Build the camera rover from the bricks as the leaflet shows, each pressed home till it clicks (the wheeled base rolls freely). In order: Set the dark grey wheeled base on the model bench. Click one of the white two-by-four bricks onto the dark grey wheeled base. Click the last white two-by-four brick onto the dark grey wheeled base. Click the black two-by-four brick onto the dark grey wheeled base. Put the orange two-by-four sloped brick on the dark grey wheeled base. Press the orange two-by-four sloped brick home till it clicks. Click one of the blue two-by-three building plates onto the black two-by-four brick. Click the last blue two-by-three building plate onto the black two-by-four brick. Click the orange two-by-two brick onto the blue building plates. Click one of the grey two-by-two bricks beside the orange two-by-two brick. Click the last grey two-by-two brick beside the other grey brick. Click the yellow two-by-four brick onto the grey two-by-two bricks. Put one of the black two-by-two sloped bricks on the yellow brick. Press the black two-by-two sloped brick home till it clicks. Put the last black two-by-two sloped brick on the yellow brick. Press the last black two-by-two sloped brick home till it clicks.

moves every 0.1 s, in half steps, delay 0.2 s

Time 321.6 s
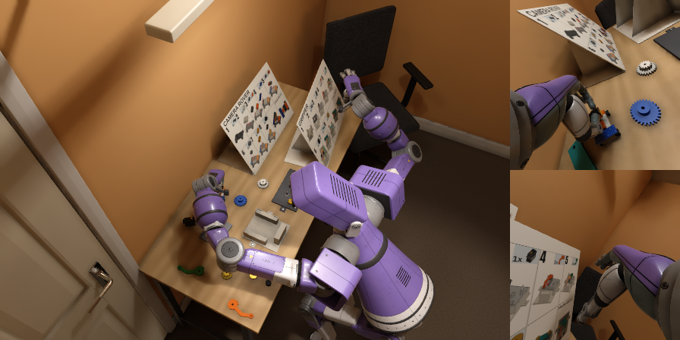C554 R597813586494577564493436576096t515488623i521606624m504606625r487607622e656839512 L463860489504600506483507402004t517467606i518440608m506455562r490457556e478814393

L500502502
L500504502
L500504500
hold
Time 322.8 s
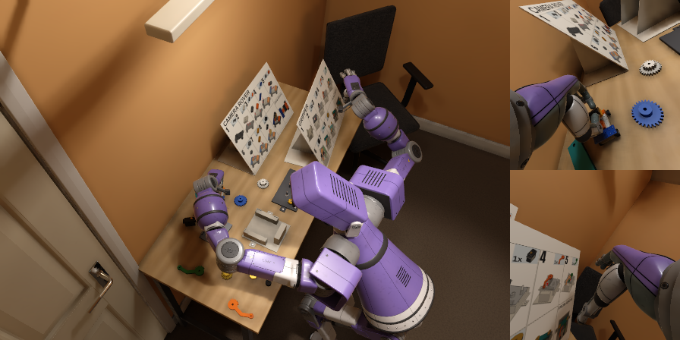C554 R597813586494577564493436576096t515488623i521606624m504606625r487607622e656839512 L462860489504600507487507401004t517467606i518440608m506455562r490457556e478814392

L500500500t500503500i500497500
Lt500503500i499496500m500501504r500502504
Lm500501506r500501505
Lm500500506r500501505
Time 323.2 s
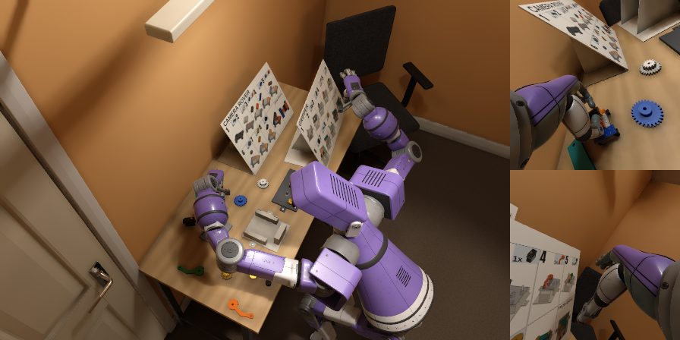C554 R597813586494577564493436576096t515488623i521606624m504606625r487607622e656839512 L462861489504600506487507401009t518470606i518437608m506455562r490457556e478815392

Lm500500506r500501505
Lm500500506r500501505
Lr500501504
hold
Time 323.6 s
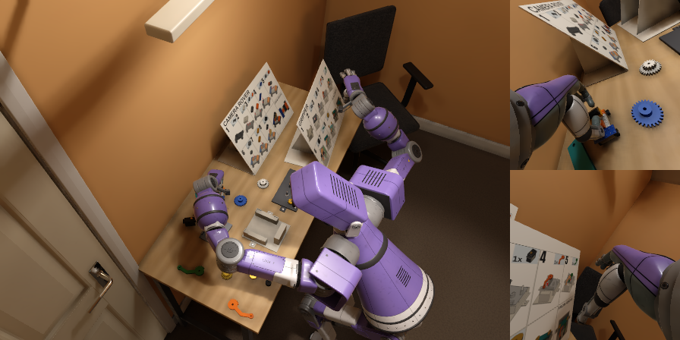C554 R597813586494577564493436576096t515488623i521606624m504606625r487607622e656839512 L462860489504600506487507401012t518472606i517434608m506456570r490459562e478814392

hold
L500498500
L500494500
L500486500
L500476500
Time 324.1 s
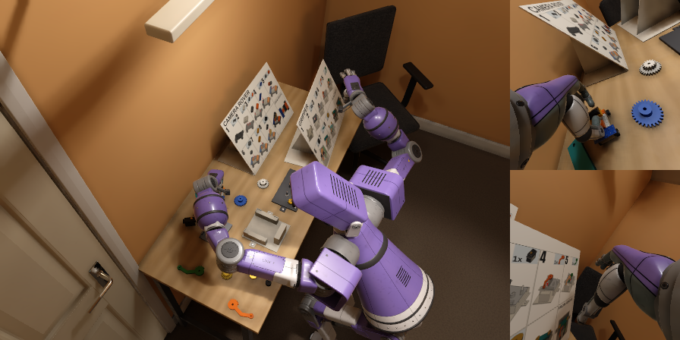C554 R597813586494577564493436576096t515488623i521606624m504606625r487607622e656839512 L462860489504600506487507401012t518472606i517434608m506456574r490460566e478814392

L498470502
L494472501
L492482500
hold
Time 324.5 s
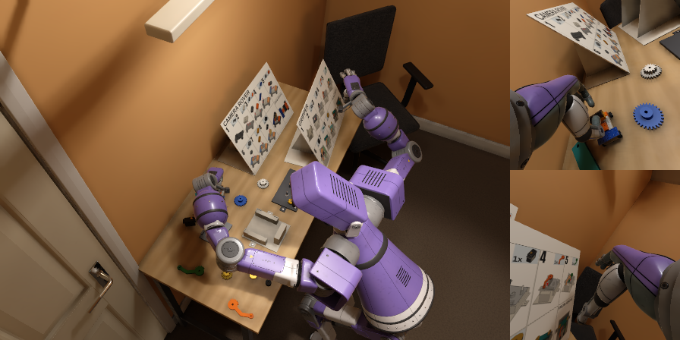C554 R597813586494577564493436576096t515488623i521606624m504606625r487607622e656839512 L462856489504600507487507401012t518472606i517434608m506456574r490460566e478813392

hold
hold
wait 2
L500494500
L500488500500496500500
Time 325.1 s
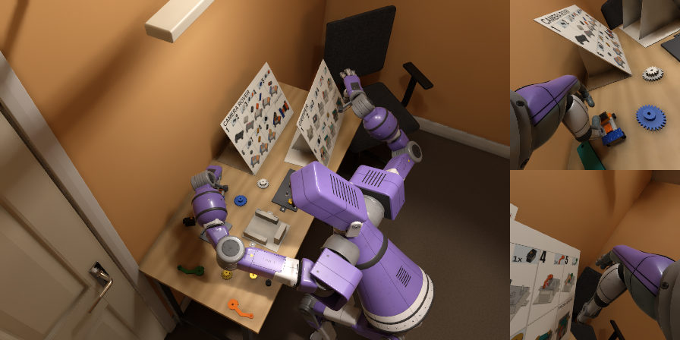C554 R597813586494577564493436576096t515488623i521606624m504606625r487607622e656839512 L461853489504600506486507401012t518472606i517434608m506456574r490460566e478812393

L500490500498474498500e501472484
L500496500497450495500e501458476
L500498500497432495500e506442481
L500504500497422495500
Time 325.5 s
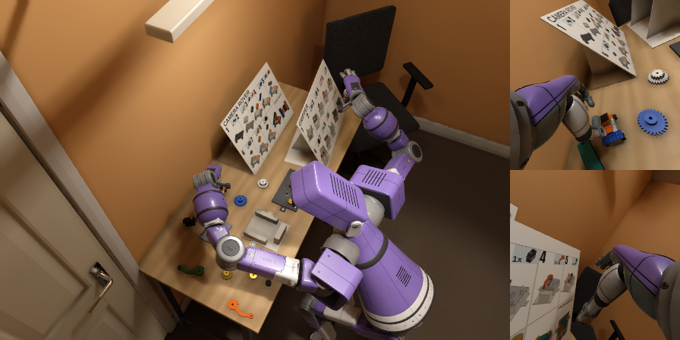C554 R597813586494576564493436576096t515488623i521606624m504606625r487607622e656839511 L461852489504600506500506400012t518472606i517434608m506456574r490460566e478809392

L500498500497418495500e522428513
L502500500497414495500
L502498500497410495500e526458540
L500500502495404493500e523486556
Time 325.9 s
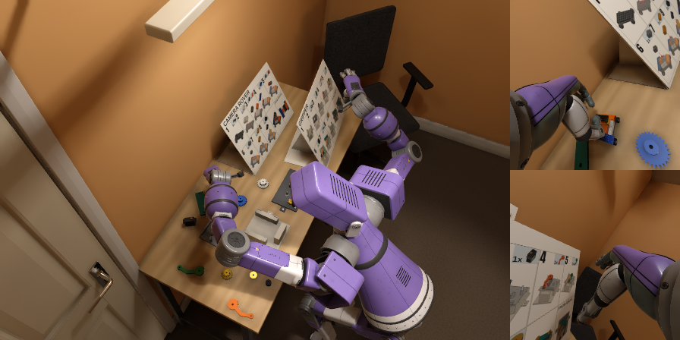C554 R597813586494577564493436576096t515488623i521606624m504606625r487607622e656839512 L461852489505600506555502416012t518472606i517434608m506456574r490460566e481796391

L500500502495406493500
L500500502497422495500
L505500497495442503500e520504549
L512500490489470514500e510510529
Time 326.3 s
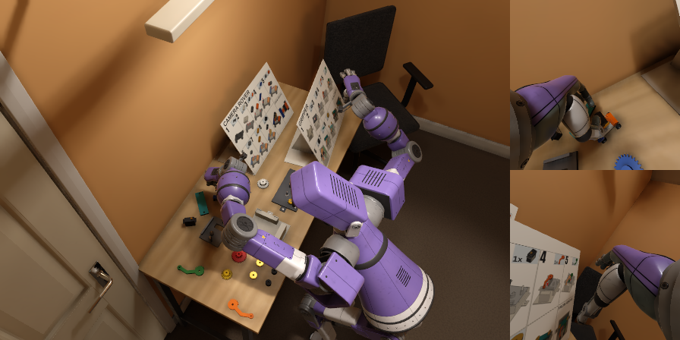C554 R597813586494577564493436576096t515488623i521606624m504606625r487607622e656839512 L461852489505600507595497469012t518472606i517434608m506456574r490460566e487790401

L515500489488492518500e505504513
L509502494494500511500e503498503
Le502498500
L500500500
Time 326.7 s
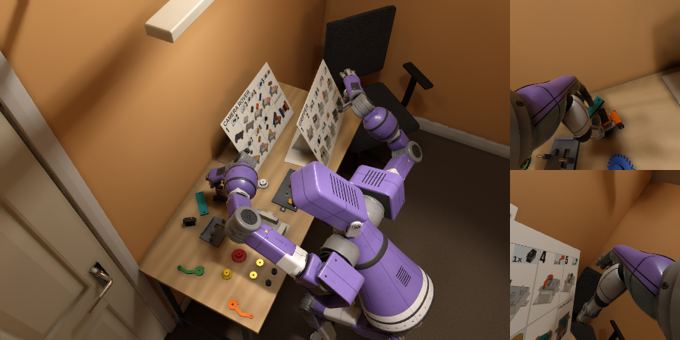C554 R597813586494577564493436576096t515488623i521606624m504606625r487607622e656839511 L463852487495600502599505487012t518472606i517434608m506456574r490460566e489791408

hold
Lt502499501i500498501m500500501
Lt520489503i499488507m499501510r500501504
Lt540471497i500455507m498482539r499496526
Lt544455484i505437495m497433548r496461552
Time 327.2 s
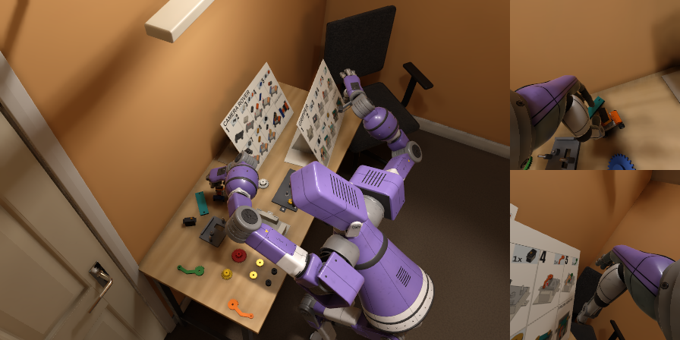C554 R597813586494577564493436576096t515488623i521606624m504606625r487607622e656839512 L463852487494600501599506487012t519471607i517433609m506457575r490460566e490791408

Lt526446471i509443482m499401520r493408534
Lt501451468i508473486m500414486r494403500
Lt491470479i505491492r497438477
Lt489488493i502498498m500489491r500484489
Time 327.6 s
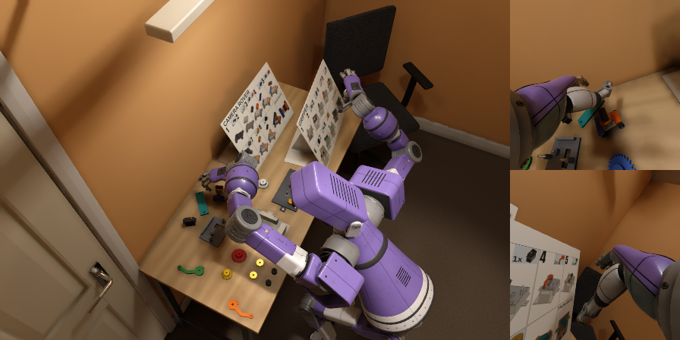C554 R597813586494577564493436576096t515488623i521606624m504606625r487607622e656839512 L463852487494600501599506487034t570418588i523364604m504374621r484393620e490791408

Lt494503505i496514513m500513510r500501500
Lt494518512i491547527m499557521r501538520
Lt487532513i492577524m501594495r505583506
Lt475541505i497569509m502583459r507589470
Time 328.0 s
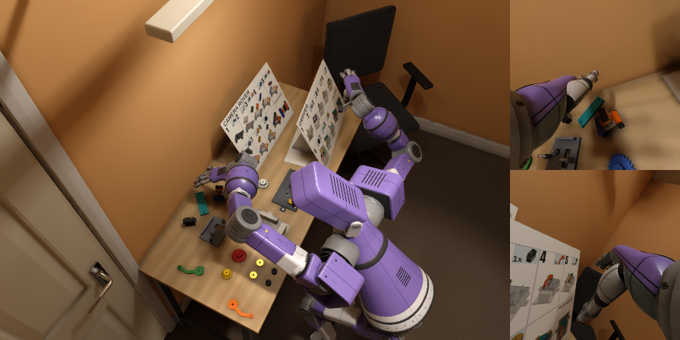C554 R597813586494577564493436576096t515488623i521606624m504606625r487607622e656839512 L463852487494600501599506487021t557401578i523369609m504361614r483362604e490791408

Lt471538495i500540499m502543454r505556448
Lt480524494i500512498m501510475r502517465
Lt488514498i500504499m501502493
Lt495503498m500501495r500500494
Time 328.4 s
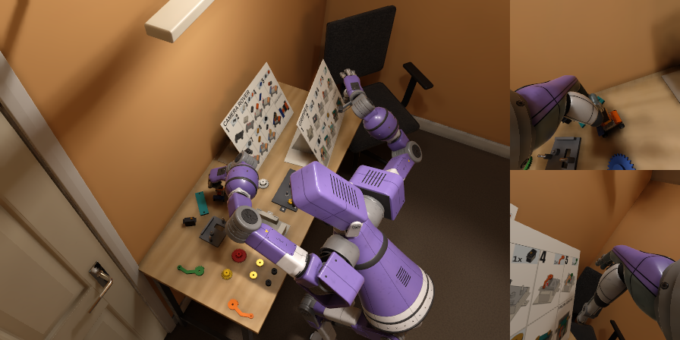C554 R597813586494577564493436576096t515488623i521606624m504606625r487607622e656839512 L463852487494600501599506487000t530447584i517449626m506456581r490459575e490791408

Lt499502499i500503499m500500496
L502502500t498502499i500503499e496510501
Lt498502499e494514501
L502504500t499501499
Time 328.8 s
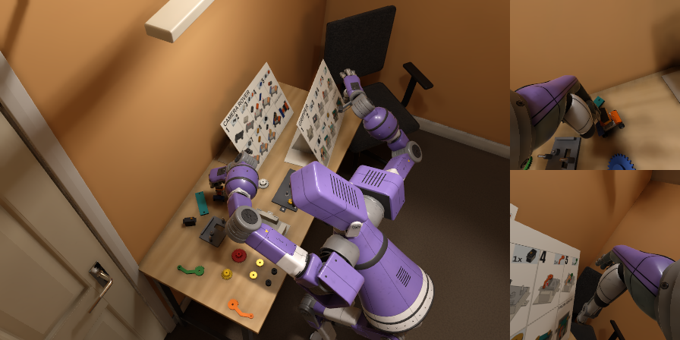C554 R597813586494577564493436576096t515488623i521606624m504606625r487607622e656839512 L463852487494600501599506487000t523455582i517451625m506456575r490459566e490791408

Le494512499
L500504500
L498506500
L500504502
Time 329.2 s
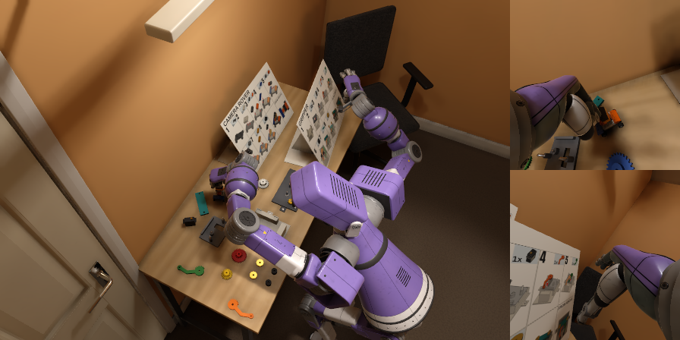C554 R598813586494577564493436576096t515488623i521606624m504606625r487607622e656839512 L463852487495600501599506487000t521456581i517453624m506456574r490459566e488793408

L502504500
L502506500
L500508500
L500510500
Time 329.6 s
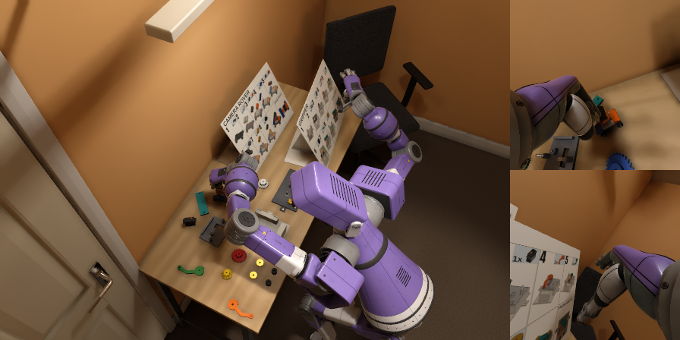C554 R597813586494577564493436576096t515488623i521606624m504606625r487607622e656839512 L463853487494600501599506487000t522456581i517453624m506456574r490459566e488794408

L500516500i500498501
L500520500498500500500
L502524500
L502530500i499496501
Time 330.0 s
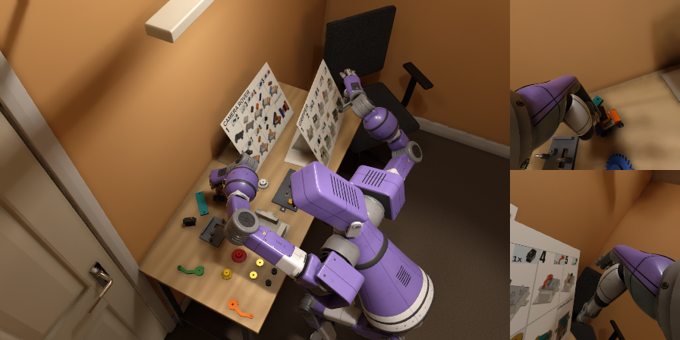C554 R598813586494577564493436576096t515488623i521606624m504606625r487607622e656839512 L463854487494600502599506488000t522456581i518454624m506456574r490459566e488795408

L502532498
Li499497501
hold
hold
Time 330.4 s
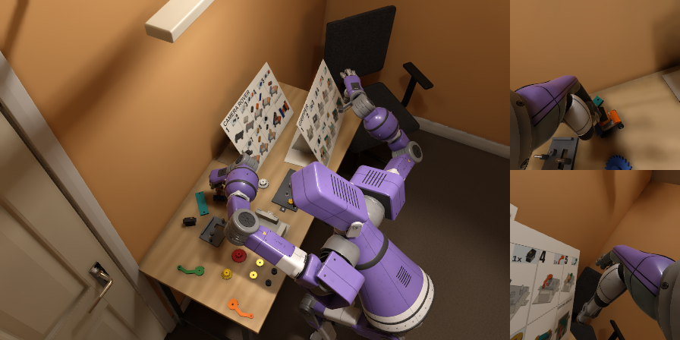C554 R598813585494576564493436576096t515488623i521606624m504606625r487607622e656839511 L462854487493600502599508488000t522456581i518455623m506456574r490459566e488795408

Li499496502
hold
Li499493502
hold
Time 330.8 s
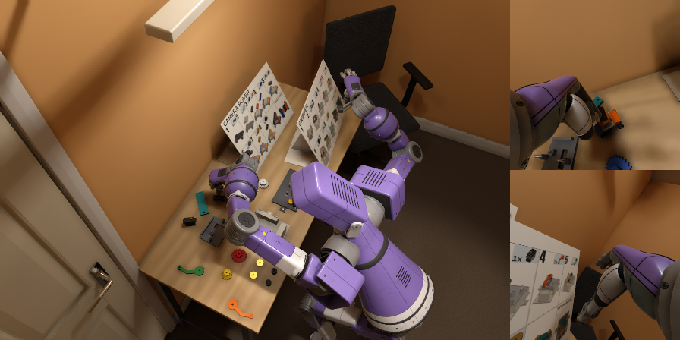C554 R598813585494576564493436576096t515488623i521606624m504606625r487607622e656839511 L463854487493600502599507488000t522456581i518456623m506456574r490459566e488795408

Li498491503
Li498490503
Li498492502
Li498491503
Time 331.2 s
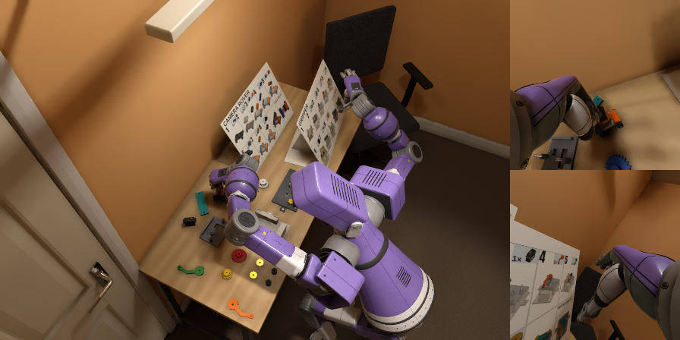C554 R598813585494576564493436576096t515488623i521606624m504606625r487607622e656839512 L463854487493600502599507488000t521457581i518455624m506456574r490459566e488795408

L500528498
L500522498
L500516498
L500510500i498490503
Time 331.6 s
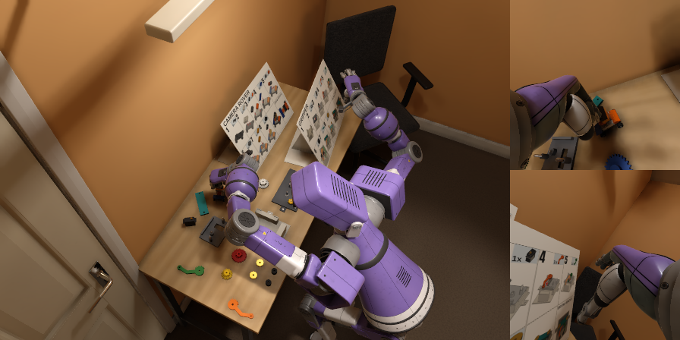C554 R598813585494576564493436576096t515488623i521606624m504606625r487607622e656839512 L463854487493600502599507488000t522457581i518454624m506456574r490459566e488795408

L500506500
L498504500
L498500500
L498494500
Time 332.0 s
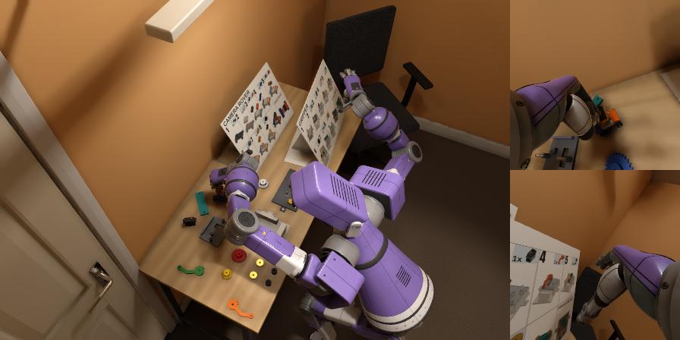C554 R598813586494577564493436576096t515488623i521606624m504606625r487607622e656839512 L463854487494600501599506487000t522456581i516448626m506456574r490459566e488795408

L499492496i500499500
L499490485i500501500
L498492481i501505499
L497496483i501505499
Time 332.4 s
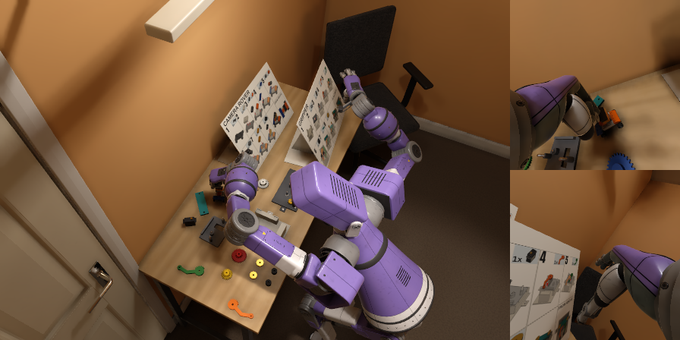C554 R597813586494577564493436576096t515488623i521606624m504606625r487607622e656839512 L463852486494600501599506487000t522456581i516446626m506456574r490459566e488794408

L498498489i501505499
hold
hold
hold
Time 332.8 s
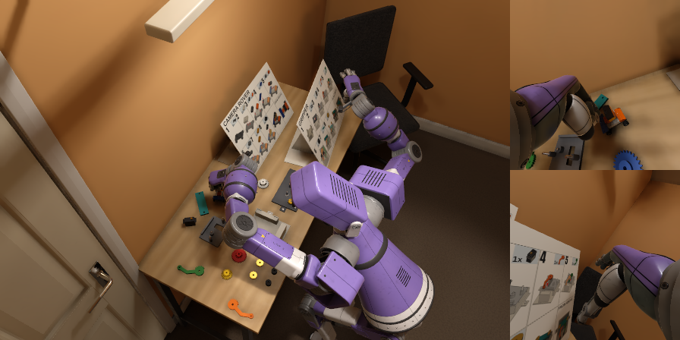C554 R597813586494577564493436576096t515488623i521606624m504606625r487607622e656839512 L463851483494600501599506487000t522456581i517452625m506456574r490459566e487793404

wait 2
L508484491505504503500e499482484
L514468483510506508500
L519464477512508511500
L521468476514510511500
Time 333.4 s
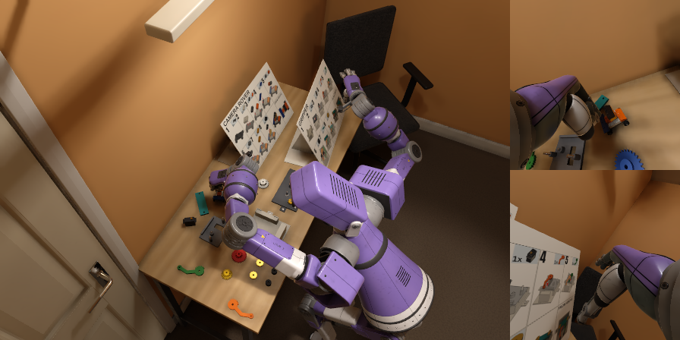C554 R597813586494577564493436576096t515488623i521606624m504606625r487607622e656839512 L463849482492600504599508486000t522456581i518453624m506456574r490459566e487792403

L521470476514510511500e490492453
L521472476514510513500e486504452
L522472472515510515500e488504452
L523472470515510515500e488508450
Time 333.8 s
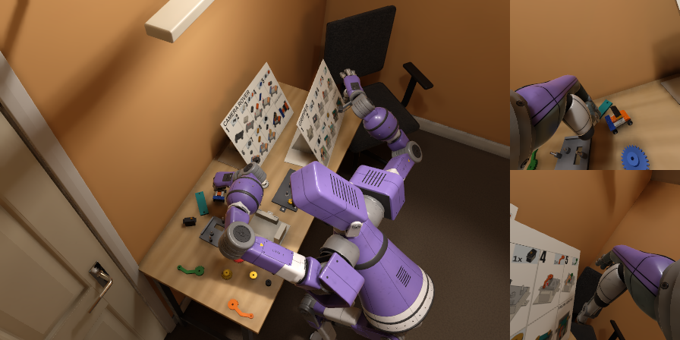C554 R597813586494577564493436576096t515488623i521606624m504606625r487607622e656839511 L468842477484598515596519480000t522456581i518453624m506456574r490459566e485788393

L527472469515512515500e486514448
L527474469515512515500e490514453
L524478472515510515500e490516459
L522484474513508515500e491522467
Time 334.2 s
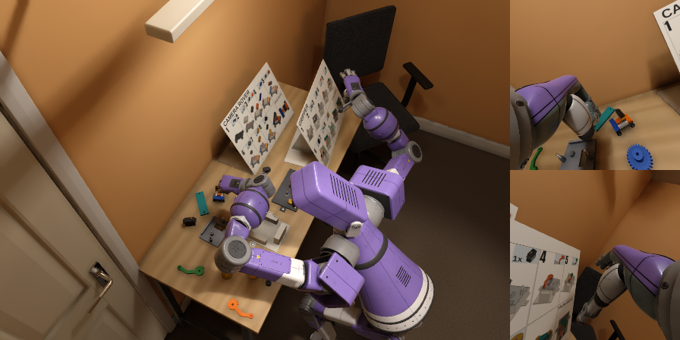C554 R597813586494577564493436576096t515488623i521606624m504606625r487607622e656839511 L473835471474592528591533475000t522456581i518453624m506456574r490459566e482790382

L521484476513508515500e493518468
L520484476511508515500
L520490476511508515500
L520496476511508515500
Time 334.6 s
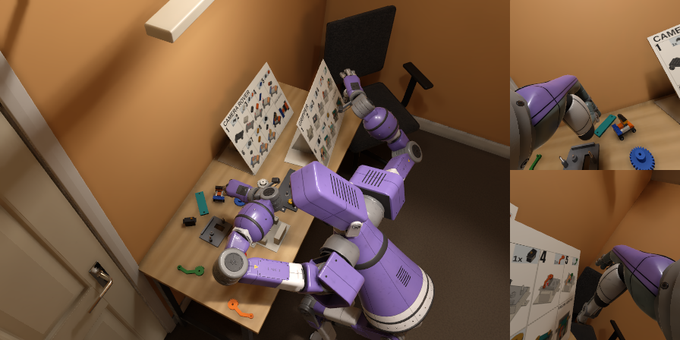C554 R597813586494577564493436576096t515488623i521606624m504606625r487607622e656839511 L477831466466585540585546474000t522456581i518453624m506456574r490459566e480794374

L514502484508506510500
L506506493503502505500
hold
L500502500
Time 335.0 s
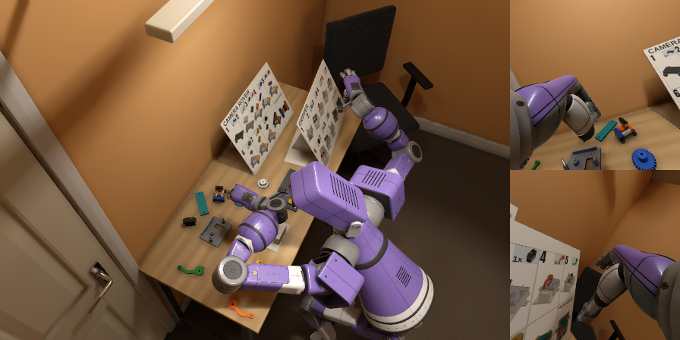C554 R597813586494577564493436576096t515488623i521606624m504606625r487607622e656839511 L480830462461579548579555473000t522456581i518453624m506456574r490459566e479796369

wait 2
Lt499499502i499496501m500500501
Lt499500514i498482504m500499511r500501505
Lt497516536i497462504m499491532r500499525
Lt495545540i502455501m498462545r498473550
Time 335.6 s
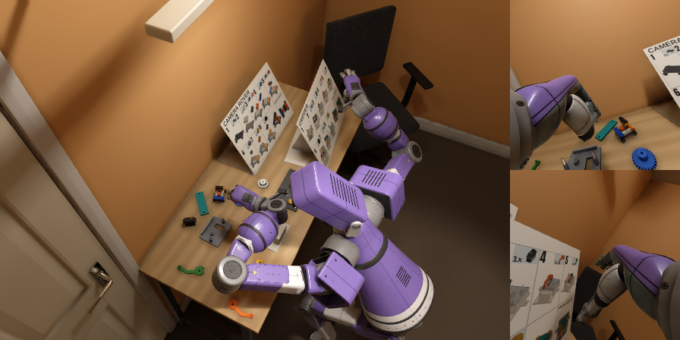C554 R597813586494577564493436576096t515488623i521606624m504606625r487607622e656839511 L480830462461579547579555473000t521456582i517452625m506456575r490460566e479796369

Lt495554525i505459497m498441536r497445548
Lt497538506i505476496m499450516r497438525
Lt499517497i503486496m500476501r500465505
Lt500505499m500492499r501484498
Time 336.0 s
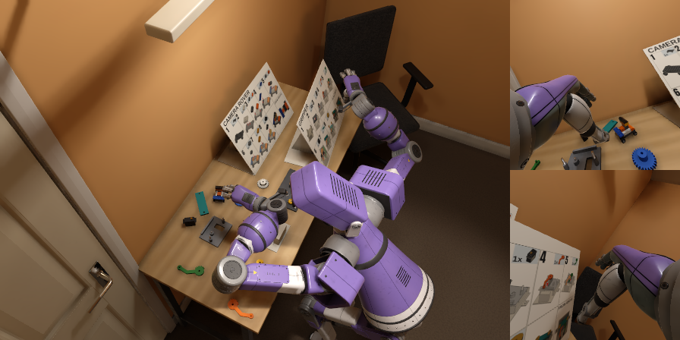C554 R597813586494577564493436576096t515488623i521606624m504606625r487607622e656839511 L480830462461579547579555473082t515503625i519404627m504409626r487421623e479796369

Lr501494499
hold
hold
hold
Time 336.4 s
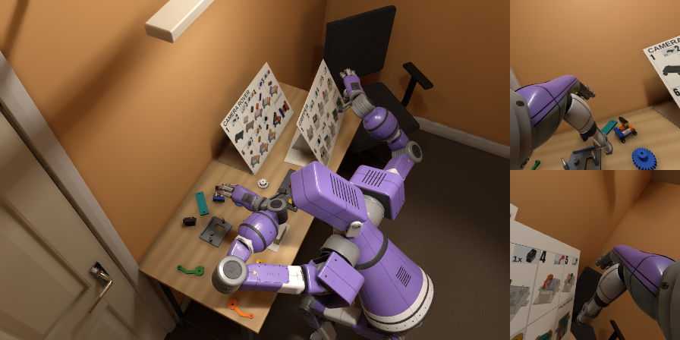C554 R597813586494577564493436576096t515488623i521606624m504606625r487607622e656839511 L480830462461579547579555473096t515512623i521399626m504394625r488394622e479796369

hold
hold
hold
hold
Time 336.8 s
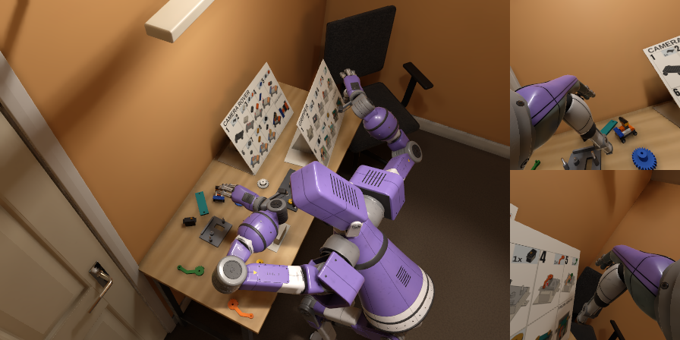C554 R597813586494577564493436576096t515488623i521606624m504606625r487607622e656839511 L480830462461579547579555473096t515512623i521399626m504394625r488394622e479796369

hold
hold
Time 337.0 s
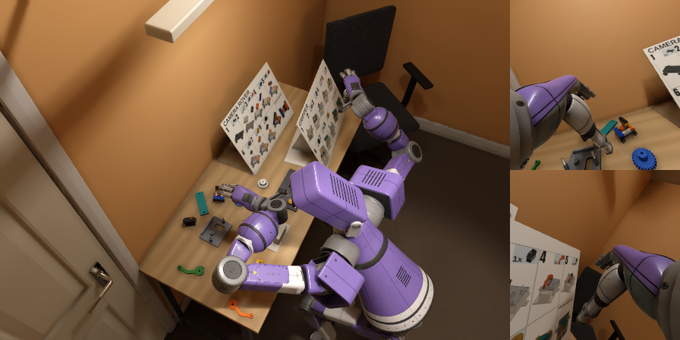C554 R597813586494577564493436576096t515488623i521606624m504606625r487607622e656839511 L480830462461579547579555473096t515512623i521399626m504394625r488394622e479796369

hold
hold
hold
hold
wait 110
done
